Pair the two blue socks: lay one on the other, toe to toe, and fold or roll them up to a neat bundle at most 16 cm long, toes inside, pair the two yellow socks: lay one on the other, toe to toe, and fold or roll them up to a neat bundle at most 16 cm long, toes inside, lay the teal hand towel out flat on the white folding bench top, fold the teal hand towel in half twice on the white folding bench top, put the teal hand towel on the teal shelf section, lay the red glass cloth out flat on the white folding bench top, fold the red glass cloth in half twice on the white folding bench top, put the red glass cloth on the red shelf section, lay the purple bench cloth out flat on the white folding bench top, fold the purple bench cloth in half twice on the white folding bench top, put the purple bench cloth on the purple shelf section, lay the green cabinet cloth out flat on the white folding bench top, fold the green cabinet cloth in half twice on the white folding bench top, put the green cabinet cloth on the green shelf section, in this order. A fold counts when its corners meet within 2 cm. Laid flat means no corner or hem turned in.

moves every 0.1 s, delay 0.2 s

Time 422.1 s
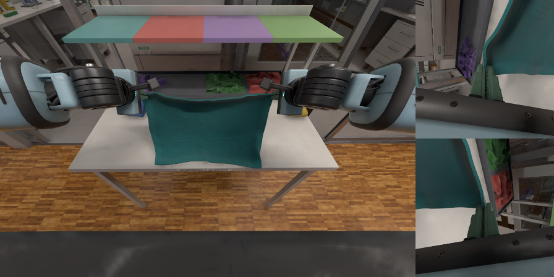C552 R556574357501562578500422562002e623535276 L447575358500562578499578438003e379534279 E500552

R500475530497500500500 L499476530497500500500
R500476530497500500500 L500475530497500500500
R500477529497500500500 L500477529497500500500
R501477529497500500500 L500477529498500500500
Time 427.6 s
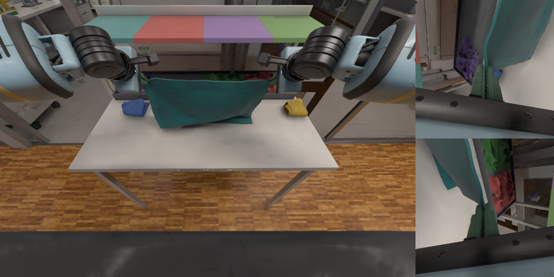C552 R556571365501569572501428569002e618531281 L447571366500569572500572431003e384530282 E500552

R500526472501500500500 L500527472e491510492
R500526474501500500500 L500526473501500500500e492509493
R500525475501500500500e508511492 L500524475502500500500
R500525475501500500500e507511493 L500525475
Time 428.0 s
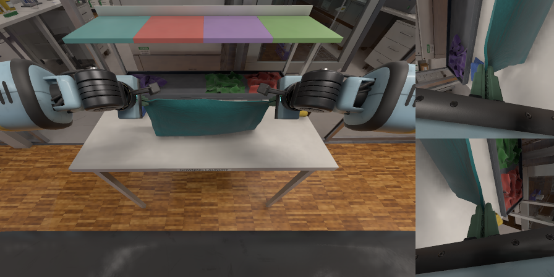C552 R556583353501567574501426567002e623538277 L447583354500568573500573432003e378536279 E500552

R499521475503500500500e506510493 L500522475502500500500
R500527473502500500500 L500527473502499500500
R499524473503500500500 L501524473503500500500
R500527471502500500500 L501526472502500500500
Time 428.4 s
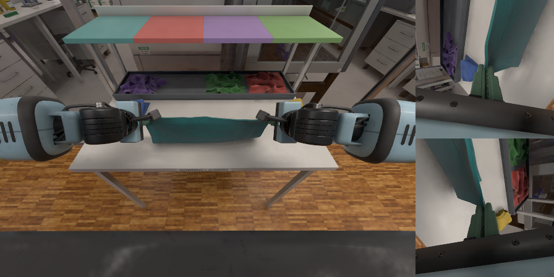C552 R556594342501565576501424565002e626543274 L447593342500566575500575434003e375541276 E500552

R501526471503500500500 L500526472503500500500
R501525473503500500500 L500525473503500500500
R500524474503500500500 L500525474503500501500
R500523476503500500500e500515496 L500523476503500501500
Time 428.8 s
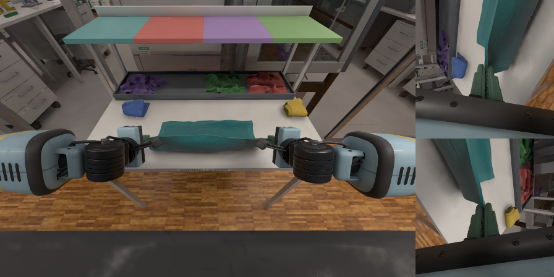C552 R556605330501562579501421562002e628551270 L447605331500563578500578437003e374549273 E500552

R500521478503500500500 L500520478503500500500
R500517481 L499517481503500500500
R500514485502500500500 L499515484502500500500
R500510490 L500511489501500500500
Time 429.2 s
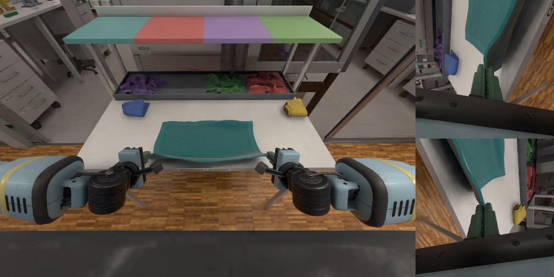C552 R556614320500559581501419559002e629558268 L447614320500559581500581441003e373557271 E500552

R500507493 L500506494501500500500
R500503496 L500503497
hold
hold
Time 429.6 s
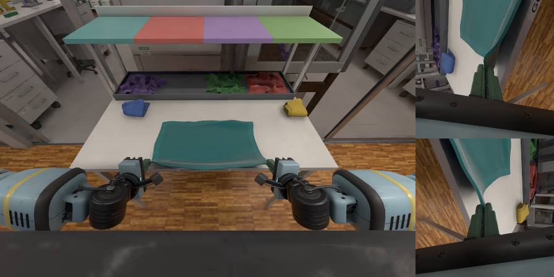C552 R556618316500557582501418557002e629562267 L447618316500558582499582442003e373561270 E500552

hold
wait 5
R500498503 L500497502e500495503
R500494506499500500500 L500494505499500500500
R501490510497500500500 L500490508498500500500
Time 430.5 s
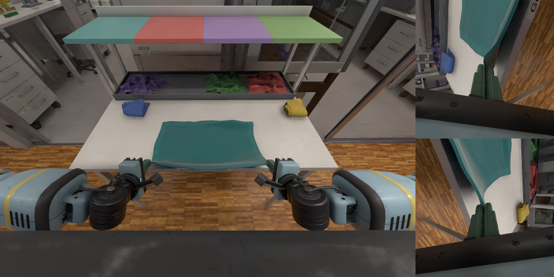C552 R556618315500558582501418558002e629562267 L447618316499558582499582442003e373562270 E500552

R501486514497500499500 L499487511497500500500
R501484518496500499500 L499485514495500500500
R501484520495500500500e500481506 L499483517495500500500
R502483522495500500500 L500484518495500500500
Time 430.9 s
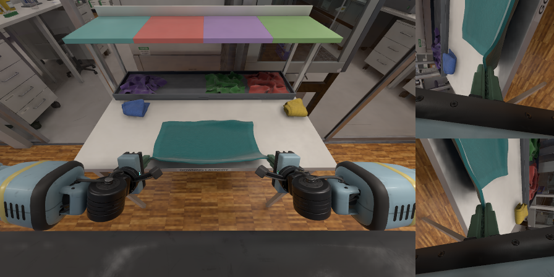C552 R556614320501560580500420560002e629558268 L447614319500560580499580440003e373557271 E500552

R501484521494500500500 L500485518494500500500
R500485522494500500500 L500485520494500500500
R500486524493500500500 L499486523493500500500
R500487525492500500500 L499487525492500500500e505481508
